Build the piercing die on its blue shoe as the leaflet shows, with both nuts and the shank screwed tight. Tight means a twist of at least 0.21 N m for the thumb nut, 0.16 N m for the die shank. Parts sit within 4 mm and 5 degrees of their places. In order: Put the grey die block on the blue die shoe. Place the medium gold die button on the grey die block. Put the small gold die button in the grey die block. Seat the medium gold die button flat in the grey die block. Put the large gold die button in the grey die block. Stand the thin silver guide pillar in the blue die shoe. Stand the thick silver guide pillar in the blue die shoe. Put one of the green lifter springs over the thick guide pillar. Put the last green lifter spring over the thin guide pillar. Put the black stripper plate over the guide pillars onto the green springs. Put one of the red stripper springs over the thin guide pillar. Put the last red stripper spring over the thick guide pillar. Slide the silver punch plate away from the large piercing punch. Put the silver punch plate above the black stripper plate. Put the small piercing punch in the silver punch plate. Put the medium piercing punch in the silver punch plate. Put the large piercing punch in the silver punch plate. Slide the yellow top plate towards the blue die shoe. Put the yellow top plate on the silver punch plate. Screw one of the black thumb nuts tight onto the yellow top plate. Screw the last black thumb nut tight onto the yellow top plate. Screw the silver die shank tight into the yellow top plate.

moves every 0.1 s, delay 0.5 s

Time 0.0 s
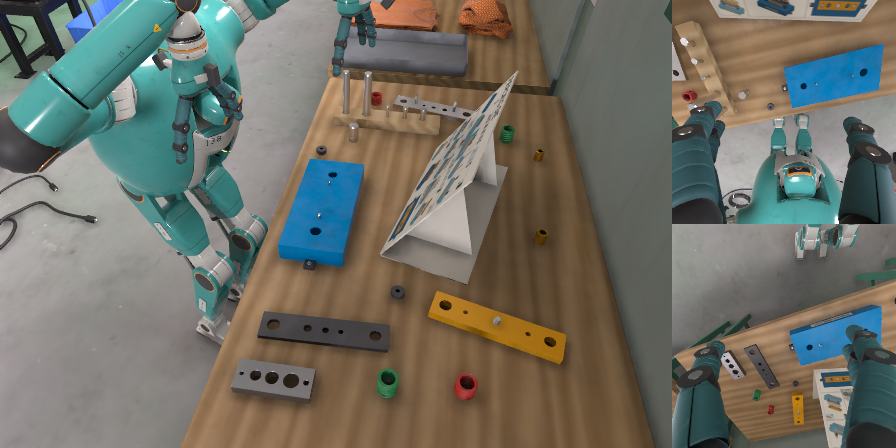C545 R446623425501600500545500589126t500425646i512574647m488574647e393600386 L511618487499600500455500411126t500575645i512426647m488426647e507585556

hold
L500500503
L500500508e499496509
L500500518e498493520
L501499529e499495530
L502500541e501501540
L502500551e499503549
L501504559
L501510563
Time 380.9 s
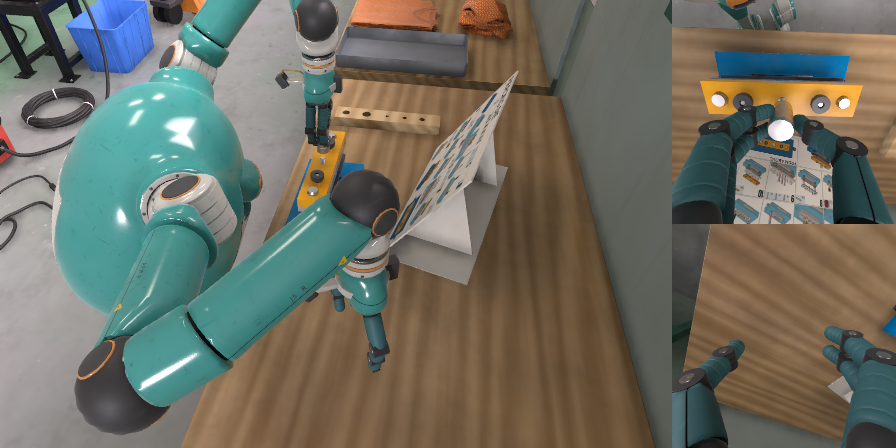C545 R511646338501600500467500594086t500448645i512551647m488551647e451616303 L495643450500600500521500598017t500517645i512482646m488482647e472574520

L500500500
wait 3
L498503501499500499500
L497508501498500499500
L498510501
L499511500499500499500
L500510500
L500508500
L500505500
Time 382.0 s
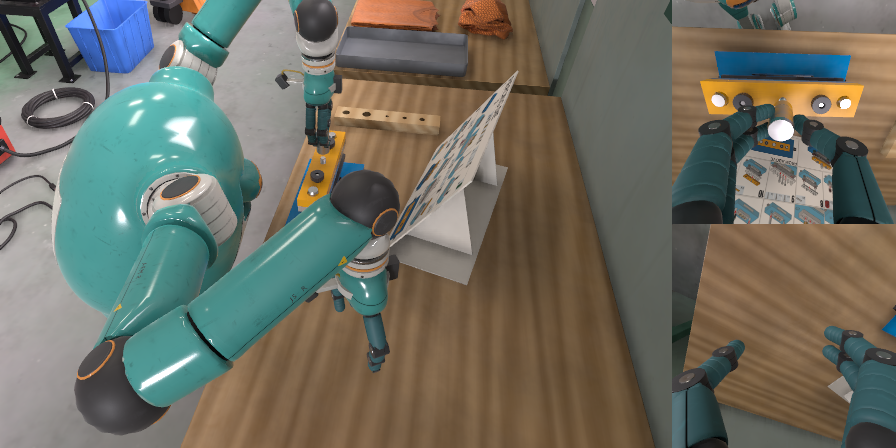C545 R511646338501600500467500594086t500448645i512551647m488551647e451616303 L495644450501600500521500598017t500517645i512482646m488482647e472574521

hold
hold
hold
L499499500501524501500t500477489i500519493m500520492
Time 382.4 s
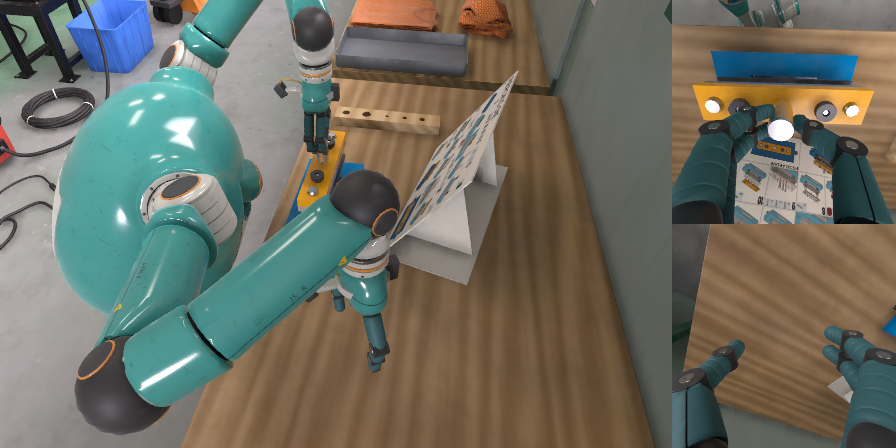C545 R511646338501600500467500594086t500448645i512551647m488551647e451616303 L494649451502600498521502598017t500517645i512482646m488482647e473576522

L500499499502548502500t500470483i500525489m500525488
L500499499503558502500m500526488
L499499498503560501500t500468482i500525489e514516498
L498499498502560501500
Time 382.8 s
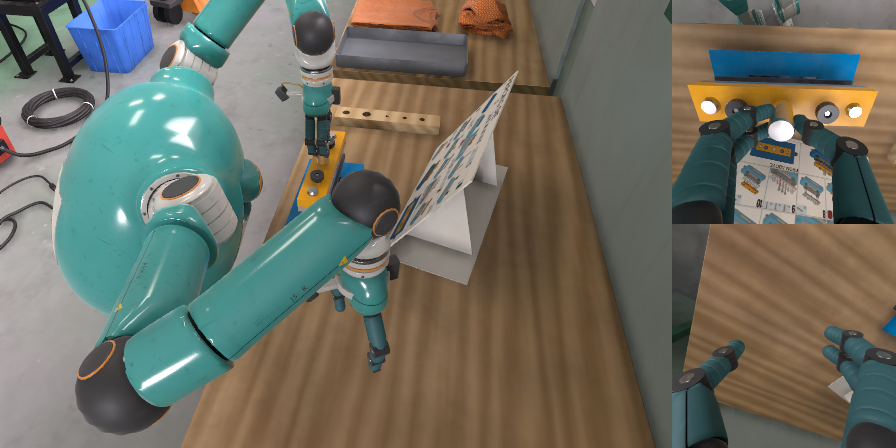C545 R511646338501600500467500594086t500448645i512551647m488551647e451616303 L495650451502600498521501598017t500517645i512483646m488482647e473576522

L498499499501559501500i500524489
L498499499501559500500
L498499499501559500500e509513501
L498499499501559500500
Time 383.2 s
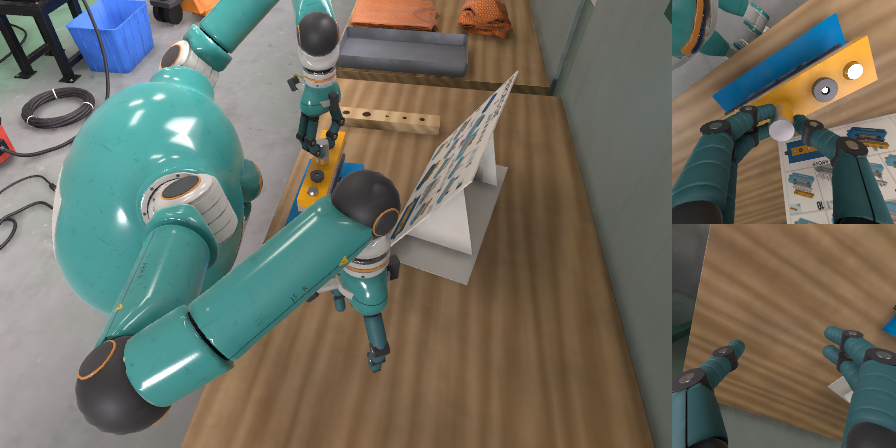C545 R511646338501600500466500594086t500448645i512551647m488551647e451616303 L495650450500600500577500564016t500517645i512484646m488484646e478582522

L498499499501559500500
L498499500500559500500
L497499500500560500500
L497499500501560500500e508516501
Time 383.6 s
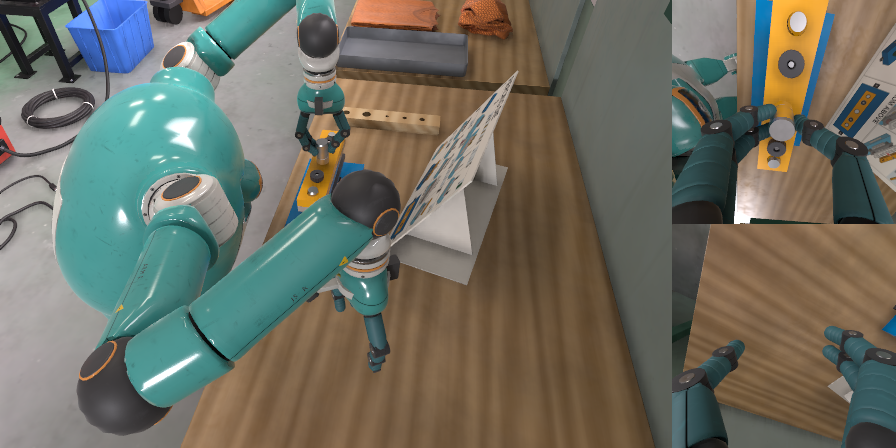C545 R511646338501600500467500594086t500448645i512551647m488551647e451616303 L495650450500600501596500471016t500517645i512484646m488484646e484590523

L498499500501559500500
L498499501501559500500
L498499501500559500500
L498499501500559500500e506515499
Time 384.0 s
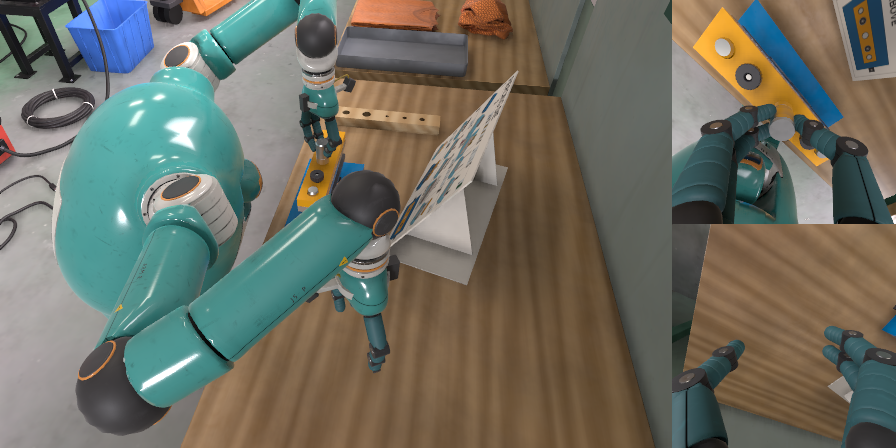C545 R511646338501600500467500594086t500448645i512551647m488551647e451616303 L495650450501600500548500413016t500517645i512484646m488484646e488596523

L498499501501559500500
L498499501501559500500
L499499501500559500500e502507500
L499499501500560500500e500502502
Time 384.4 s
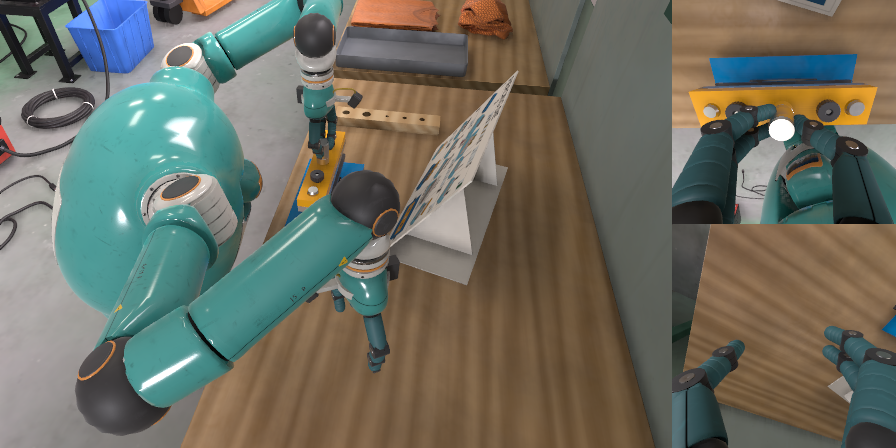C545 R511646338501600500467500594086t500448645i512551647m488551647e451616303 L495650450502600500463500407016t500517645i512484646m488484646e491604523

L499499501501559500500e500500501
L500499501501558500500e501503500
L500499501500557500500e500501500
L500499500500556500500e500500500
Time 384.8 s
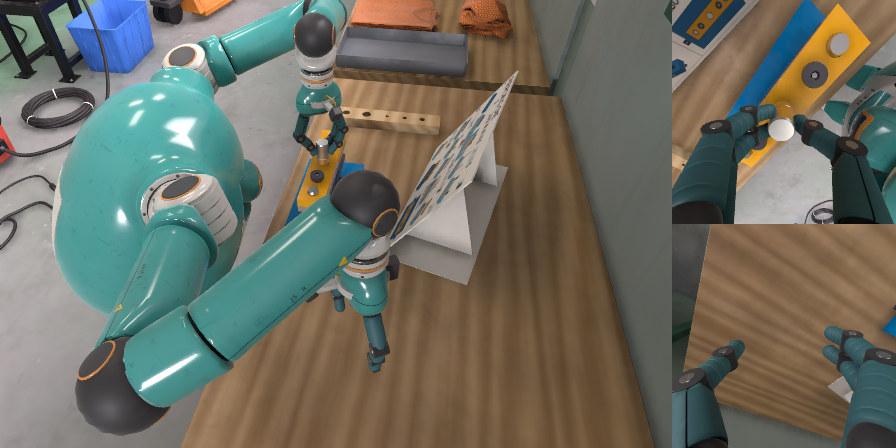C545 R511646338501600500467500594086t500448645i512551647m488551647e451616303 L494651450500600498402500479016t500517645i512484646m488484646e494611523

L500499500500554500500
L500499500500537500500e502505498
L499498499500515500500
hold
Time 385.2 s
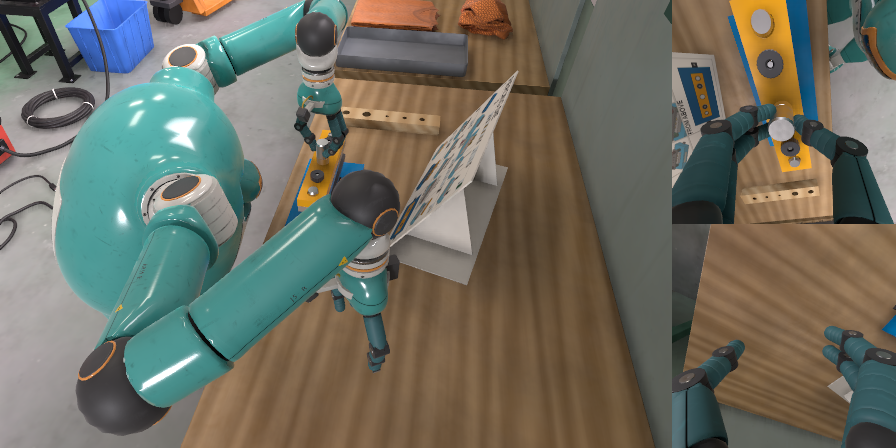C545 R511646338501600500467500594086t500448645i512551647m488551647e451616303 L494651450500600499415500553016t500517645i512484646m488484646e494612523

L499499499
Lt500473485i500521490m500522490
L499498499t500488495i500509497m500510497
L499497499501500500500t500501500i500499500m500499500e498492500
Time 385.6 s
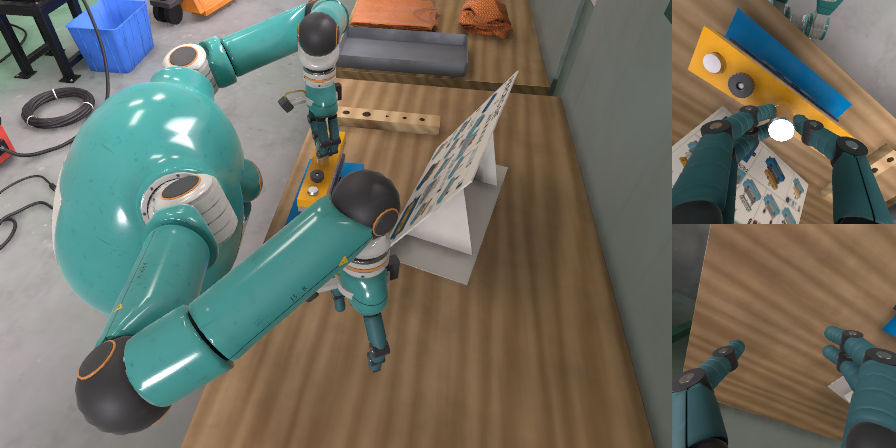C545 R511646338501600500466500594086t500448645i512551647m488551647e451616303 L495651451499600499464501593016t500517645i512484646m488484646e495614522

Lt500502500i500498500m500498500e497489500
Lt500502500i500497500m500497500e496488501
L500498499500493500500t500503500i500496500m500497500
L500499499500485500500t500505500i500495500m500495500
L500501499500469500500t500506500
L500501500500454500500t500503500m500497500e494487503
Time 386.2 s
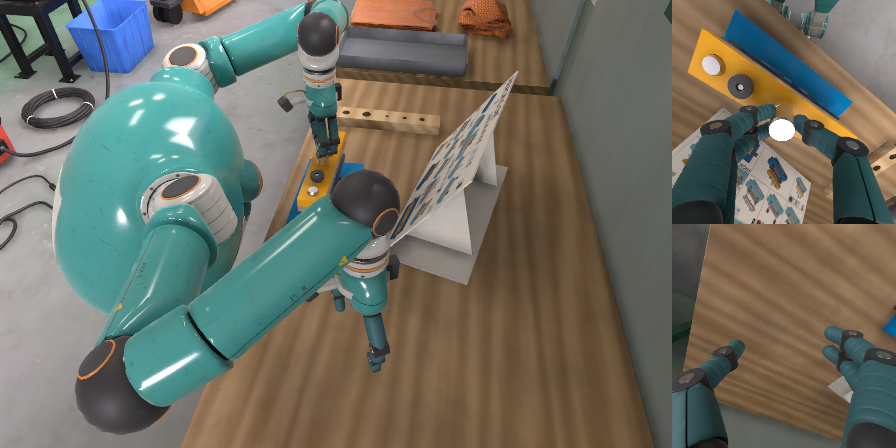C545 R511646338501600500467500594086t500448645i512551647m488551647e451616303 L495650450499600499464500593018t500518645i512483646m488483647e495612522

L500501500500446500500
L500500500500444500500i500499500e492483503
L500500499499443500500
L500500499499443500500e491483503
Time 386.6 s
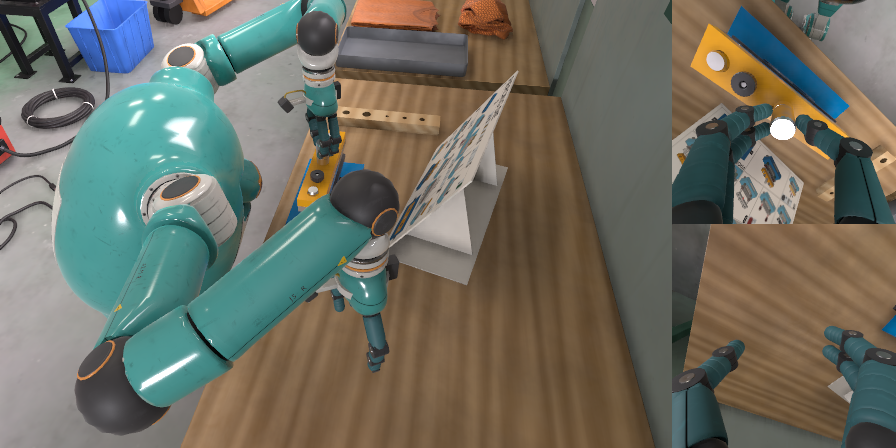C545 R511646338501600500467500594086t500448645i512551647m488551647e451616303 L494650450499600500454500589026t500522646i512479647m488479647e493609522

L500500500499443500500
L500500499499444500500
L500500499500444500500
L500500500500444500500
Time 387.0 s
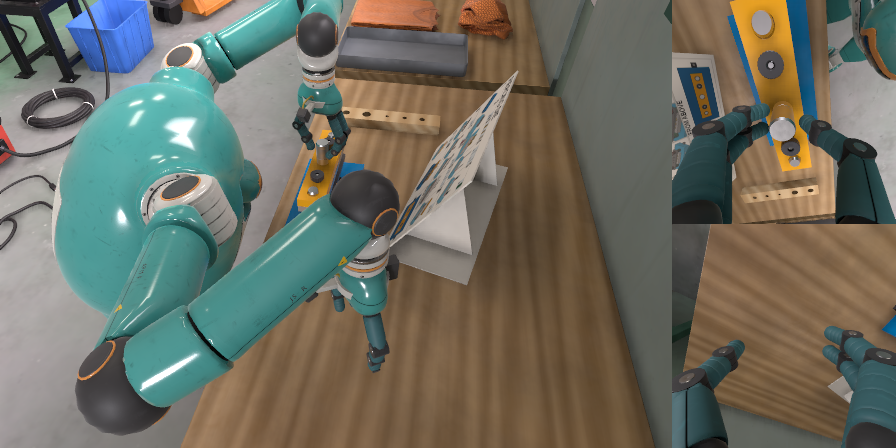C545 R511646338501600500467500594086t500448645i512551647m488551647e451616303 L494650450499600500406499534032t500525646i512477647m488476647e491603523

L500499500499443500500
L501500500499443500500e490484499
L501500500500444500500
L501500500500444500500e488481495
